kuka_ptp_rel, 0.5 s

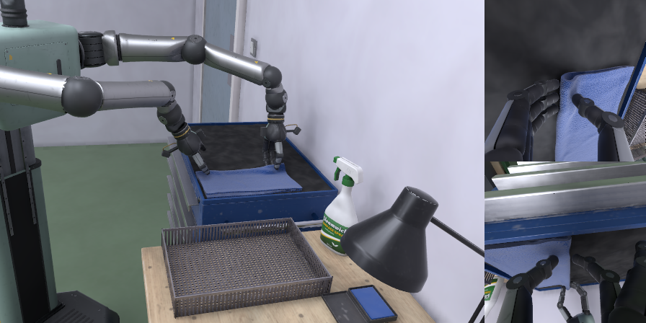R joints 86 -21 -99 69 -56 -21 41, 489 329 94, 33 41 -85, -71 70 6, 21, tips 0 -20 145, 23 102 129, 0 18 146, -23 101 131. L joints 96 45 -120 43 -64 31 -131, 668 507 94, 17 -17 -97, 67 -70 24, 20, tips 0 20 145, 23 -18 147, 0 -18 146, -23 -17 146. Torso joints 821. Camera 1201 -774 725, -42 81 -42, 87 49 8

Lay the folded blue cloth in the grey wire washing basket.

R: PTP_REL {A1 3.07, A2 0.94, A3 3.44, A4 0.80, A5 -4.19, A6 2.00, A7 1.23}
R: GRIP(34.6)
R: SET_thumb({thumb_x 0.0, thumb_y -6.6, thumb_z 0.1})
R: SET_middle({middle_x 0.0, middle_y 6.6, middle_z -0.1})
L: PTP_REL {A1 3.70, A2 -9.22, A3 -7.85, A4 -7.10, A5 -6.75, A6 2.71, A7 -0.50}
L: GRIP(34.5)
L: SET_thumb({thumb_x 0.0, thumb_y 6.2, thumb_z -0.3})
L: SET_index({index_x 0.0, index_y -6.8, index_z -0.2})
L: SET_middle({middle_x 0.0, middle_y -6.0, middle_z -0.1})
L: SET_ring({ring_x 0.0, ring_y -7.1, ring_z 0.0})
SET_torso({t1 -7.2})
